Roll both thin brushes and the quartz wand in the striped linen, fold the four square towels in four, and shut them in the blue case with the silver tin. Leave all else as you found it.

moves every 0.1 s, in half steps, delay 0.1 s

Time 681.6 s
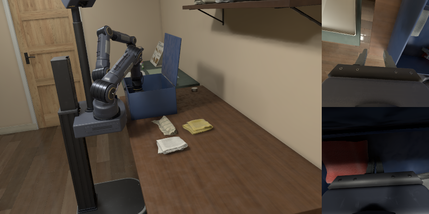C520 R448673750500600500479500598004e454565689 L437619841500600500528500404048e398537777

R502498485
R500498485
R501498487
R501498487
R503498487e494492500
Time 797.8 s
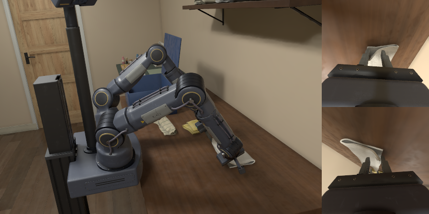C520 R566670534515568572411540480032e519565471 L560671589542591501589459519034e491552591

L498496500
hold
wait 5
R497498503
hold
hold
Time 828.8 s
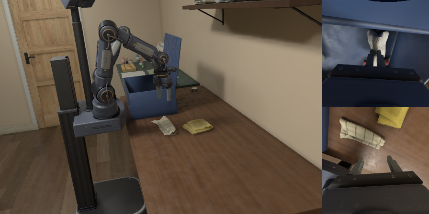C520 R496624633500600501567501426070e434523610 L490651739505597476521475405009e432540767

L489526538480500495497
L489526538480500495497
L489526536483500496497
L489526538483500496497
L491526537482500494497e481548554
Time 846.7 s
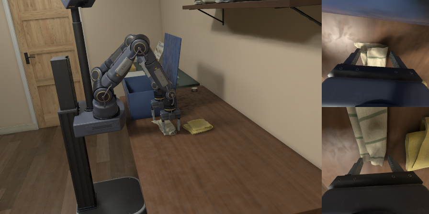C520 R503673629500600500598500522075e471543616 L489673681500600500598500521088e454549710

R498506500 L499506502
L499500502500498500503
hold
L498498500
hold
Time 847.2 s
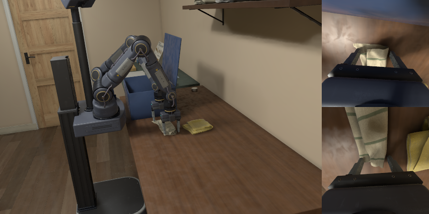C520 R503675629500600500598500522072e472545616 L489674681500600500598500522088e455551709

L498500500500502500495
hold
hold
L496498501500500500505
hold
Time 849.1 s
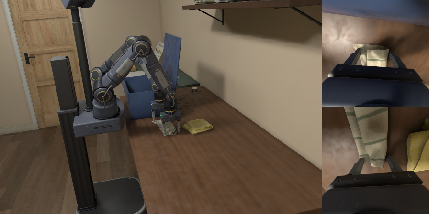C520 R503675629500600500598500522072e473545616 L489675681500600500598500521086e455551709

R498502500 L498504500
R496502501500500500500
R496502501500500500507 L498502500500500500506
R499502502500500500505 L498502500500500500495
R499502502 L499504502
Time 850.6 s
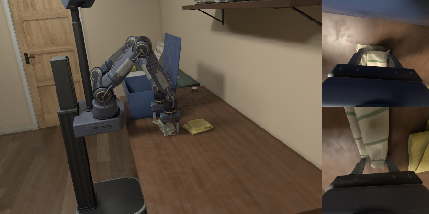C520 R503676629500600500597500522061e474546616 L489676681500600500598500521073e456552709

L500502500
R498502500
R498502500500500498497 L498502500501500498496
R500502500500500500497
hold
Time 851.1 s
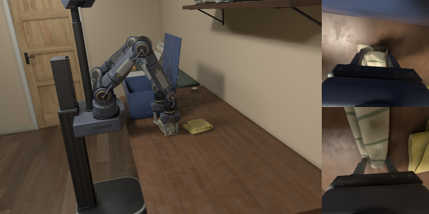C520 R503676629500600500597500522054e474546617 L489676681499600500598501521064e456552709

R500500502
R500500502501500498497
R500502500501500498490 L500500502
R498502500500500498497 L500500502500498498495
R499500502500500498506 L499502502
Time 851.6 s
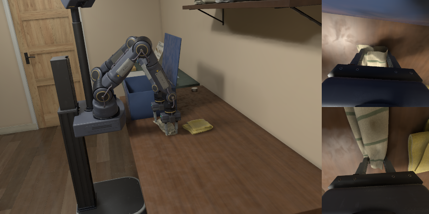C520 R503676629499600500597500522044e474546616 L489676681499600500598501521064e456552709

L498502500
R500502500
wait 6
R498500500
hold
R498502500
hold
R498502500500500498496 L498500500500500498496
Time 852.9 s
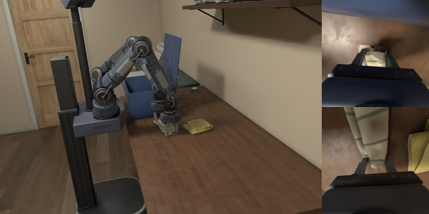C520 R503676629500600500597500522050e474546616 L489676681499600500598500522060e456552709

hold
L500502502
hold
hold
R500500500 L498502500
R500502500500500500496 L498502500500500500495
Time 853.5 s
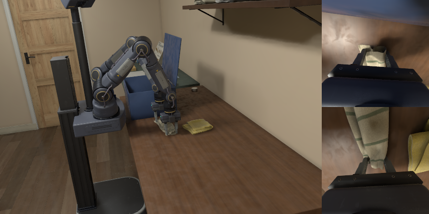C520 R503676629500600500597500522046e474546617 L489676681500600500598500522056e456552709

hold
hold
hold
R498500500501500498497 L499502502501500498496
hold
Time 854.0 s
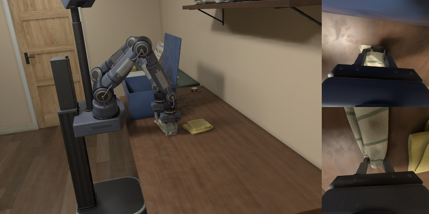C520 R503676629499600500597501522040e474546616 L489676681499600500598501522047e456552709

hold
R500502502
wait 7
R498500500
hold
hold
R500502502
hold
hold
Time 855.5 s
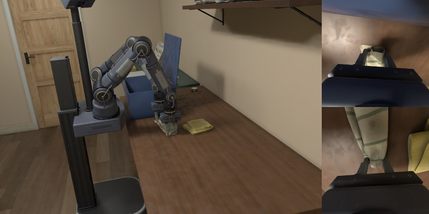C520 R503676629500600501598500522040e474546616 L488676681500600500598500522047e455552708

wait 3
R498500500
hold
hold
R500502502
hold
R498502500500500500497
R498502500500500498490
R500500502500500498490
hold
R500502500500500500510
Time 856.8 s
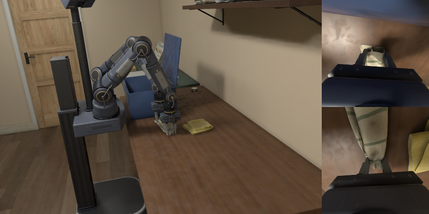C520 R503676629500600500598500522030e474546616 L488676681500600500598500522047e455552708

R498502500
hold
hold
R498500500
hold
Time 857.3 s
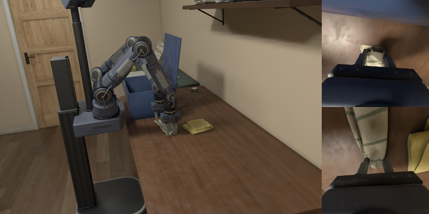C520 R503676629500600500598500522040e474546616 L489676681500600500598500522047e455552708

R498502500
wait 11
R498500500
hold
R498502500
R498502500500500498496 L500502502500500498495
hold
hold
hold
hold
hold
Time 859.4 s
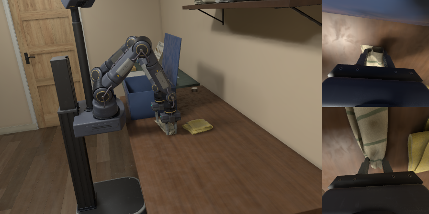C520 R503676629500600500598500522036e474546616 L489676681500600500598500522042e456552709

R498500500500500500496 L498502500500500500496
hold
R500502502500500498497 L499502502500500498495
hold
R499502502500500500497
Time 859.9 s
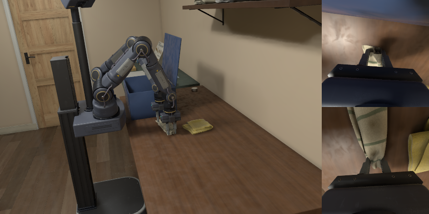C520 R503676629500600500598500522029e474546616 L489676681500600500598500522034e456552709

R498502500
R498500500500500498497 L498502500502500500496
hold
R500502502501500498497 L499502502500500500495
hold
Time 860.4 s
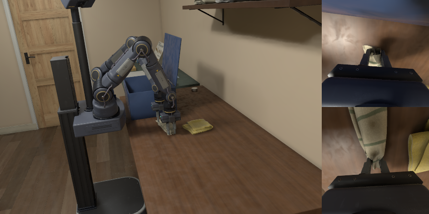C520 R503676629500600500598500522021e474546617 L489676681500600500598500522025e455552708

R500502500500500500497 L499502502500500498496
hold
R498500500500500500495 L499502502500500500495
hold
R500502500500500498497 L498502500502500500495
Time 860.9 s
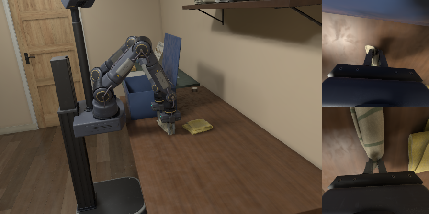C520 R503676629500600500598500522014e474546616 L489676681500600500598501522017e456552709

hold
R498502500500500500497 L499502502500500500497
L499502502
L499502502500500500497
hold
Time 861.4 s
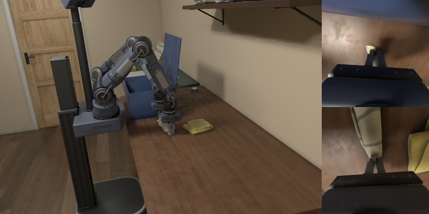C520 R503676629500600500598500522009e474546616 L489676681499600500598501521008e456552709

R498500500500500498497
hold
R498502500500500500497 L499502502500500498497
L499502502500500498497
R498502500500500500497 L499502502500500500497
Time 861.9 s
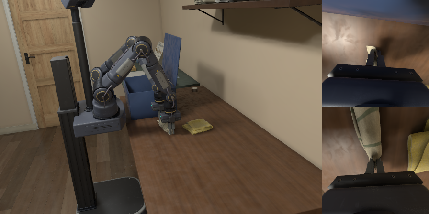C520 R503676629500600501598500522006e474546616 L489676681500600500598500521007e455552709

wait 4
R498500500
hold
hold
R498496500 L497498503
R498492500 L497494503
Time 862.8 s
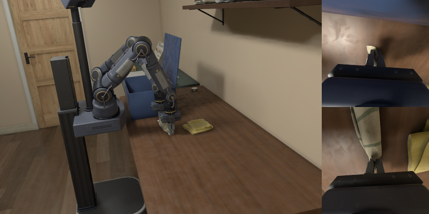C520 R503676629500600501598500522006e474546616 L489676681500600500598500521007e456552709

R496486501 L499486502
R496478501 L498478500502498500500
R496472501498500500500 L498472500
R494468501 L498468500
R494466501 L498466500
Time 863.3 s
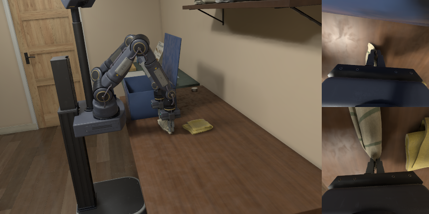C520 R503671629500600500598500522005e471543615 L489672681500600501598500522007e453549709

R496466501 L498468500
R496472501 L498472500
R496476501 L498476500
R496482501 L498480500
R496486501498502500500 L498486500
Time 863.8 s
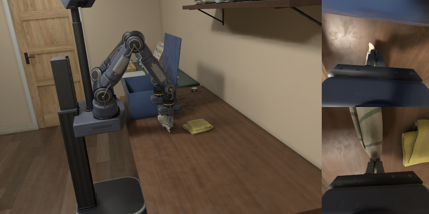C520 R502664629500600500598500522005e465538614 L489664681500600501598500522007e450545711

hold
hold
R498498500
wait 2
R499492502 L496492501
R497482503 L497482503
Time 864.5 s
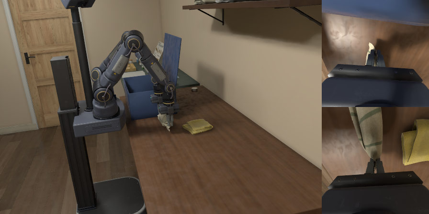C520 R502663629500600499598501521005e464538614 L489663681500600501598500522007e449544711

R497468503 L497468503
R494458501 L496458501
R494446501 L494446501
R492434502 L494434501
R493426504502498500500 L493426504
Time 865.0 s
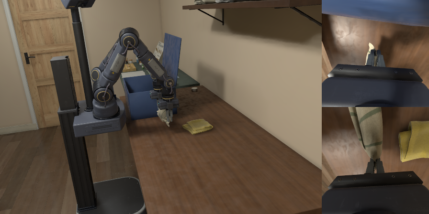C520 R502655629500600499598500521005e458533612 L488655681500600501598500522007e445539714

R493424504 L495424503e468470529
R493426504500500500500 L495426503
R495424503 L495426503
R493424504 L492426502
R492428502 L492426502
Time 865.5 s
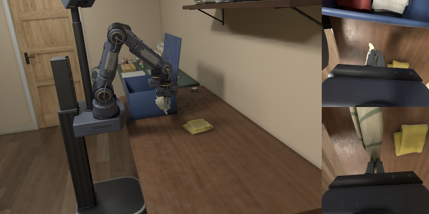C520 R500635629500600500598500522005e443527608 L487635682500600500598500522007e436531720

R491426506 L494426508
R487428516 L489428515
R483438531 L483438529
R477454547500500500500 L477454547
R472472561 L474472560498500500500
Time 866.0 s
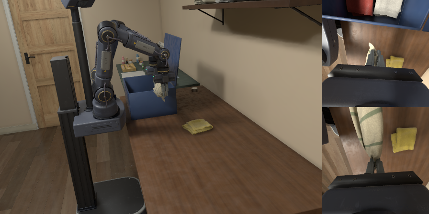C520 R498617632500600500598500522005e433524606 L485617685500600500598500522007e427526726

R469488566 L472486567
R470496568 L470496569500500500500
R470498568 L470498568
R468498570 L470498569
R468500570 L470498569
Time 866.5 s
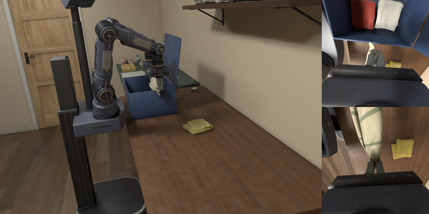C520 R491613649500600500598500522005e432523608 L478614702500600500598500522007e416522737

R470500569 L470500569
R470498569 L470500568
R470498569 L470498568
R470498568 L470498569
R470498568 L472498567
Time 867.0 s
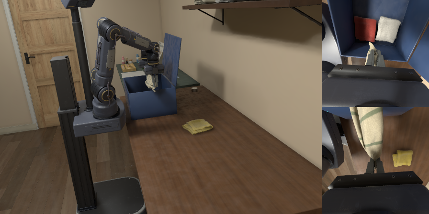C520 R484613668500600499598500522005e437523614 L471614720500600500598500522007e405521747

R470498568 L470498569
R470500568 L470498568
R470500568 L470498568
R470498568 L470500568
R470498568 L470498568
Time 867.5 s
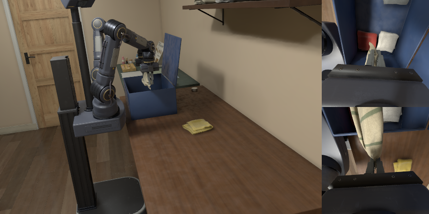C520 R477614686500600499598500522005e441523623 L464613738500600500598500522007e394522753

R472498567 L472498567
R472498567e505504550 L472498567
R469500566 L471500565
R469500566 L469498566
R471498565 L471498565
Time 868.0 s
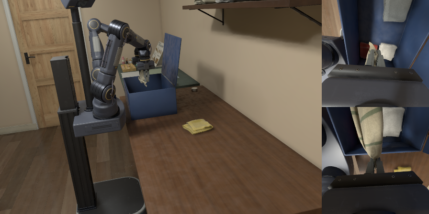C520 R469613704500600499598500522005e444524636 L457614756500600500598500522007e385523756

R472498567 L472498567
R470498568 L472498567
R470498568 L470498568
R469498566 L469498566
R471500565 L471498565
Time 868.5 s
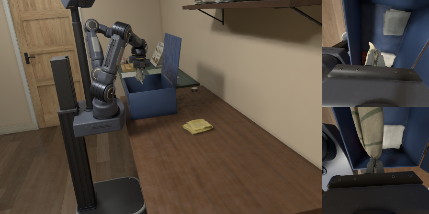C520 R462613722500600499598500522005e445528651 L450614774500600500598500522007e380523756

R471500565 L473498565
R469502566 L471502565
R472514559 L472514561
R475530554 L475528554
R481548540 L481546540
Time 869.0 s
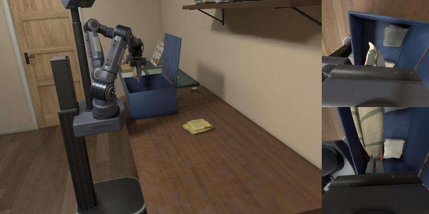C520 R455615740500600499598500522005e444533666 L443615792500600499598500522007e382523756

R489562521 L489562521
R496568507 L496568507
R498570500 L498570500
R500572498 L497572497
R499574496 L497572497502500500497
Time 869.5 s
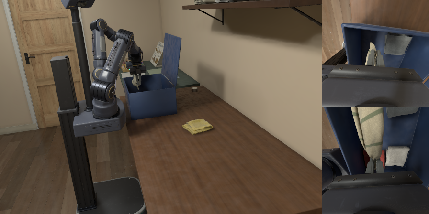C520 R452631746500600500598500522005e445539675 L441631798500600500598500522005e394524758

R499572496 L499572496
R497572497 L500572498500500498500
R498570499 L500570498
R500572498 L498570499
R500564498 L499562496
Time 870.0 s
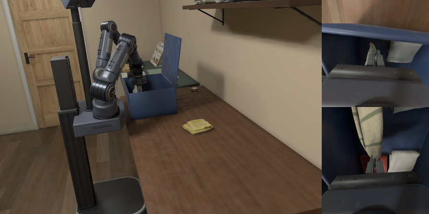C520 R452651746500600500598500522005e448547682 L441651798500600499598500522004e410529764

R497556497 L497554497
R497542497 L499542496
R500530498 L500530498
R500518498 L500516498
hold
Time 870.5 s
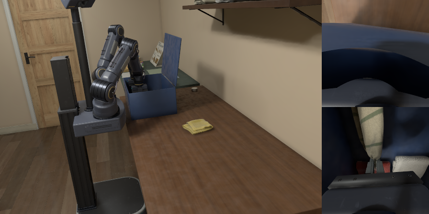C520 R452664746500600500598500522005e449553687 L441664798500600500598500522004e420535770

hold
hold
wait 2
R500498498 L499498496
L500498494
hold
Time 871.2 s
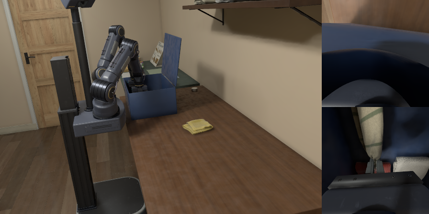C520 R452665746500600500598500522005e449554688 L441665798501600500598499522004e420536770

hold
R500498498
R500500498 L500500498
R500504498 L500504498
R500510498 L500510498
R502514500502500500500 L501514498
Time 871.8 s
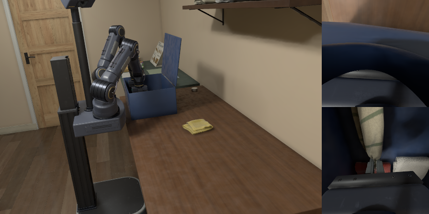C520 R453666745500600500598500522005e449554688 L441666798501600500598500522004e421536771

R502518500 L502518500
R500522500 L502520500
R500520500 L501520498
R500516500 L501516498
R500512498 L501512498500500502500
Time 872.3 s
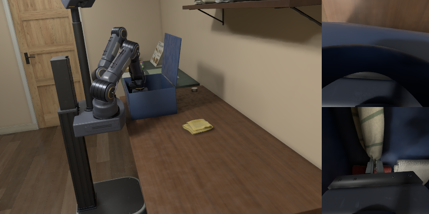C520 R453671746500600500598500522005e450557690 L442671798500600500598500522004e424540773

R500508498 L500508498
hold
R500500498
hold
hold
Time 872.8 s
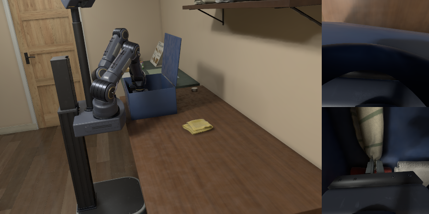C520 R454673746500600500598500522005e450558691 L442673798500600500598500522004e426541774

hold
R498498499500500500515 L500498498502500500514
R498498499500500500504 L500498498502500500506
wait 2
R500500498500500500492
hold
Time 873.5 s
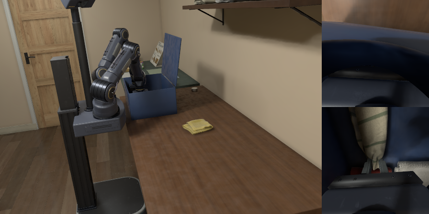C520 R453673746500600500598500522020e450559691 L442673798500600500598500522014e426541774

hold
hold
R498498499500500500497
hold
hold
R500498498
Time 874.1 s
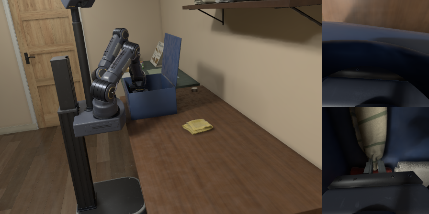C520 R453673746500600500598500522013e450559691 L442673798500600500598500522010e426541774

hold
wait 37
R500498498502500500508 L499498496500500500508
hold
hold
hold
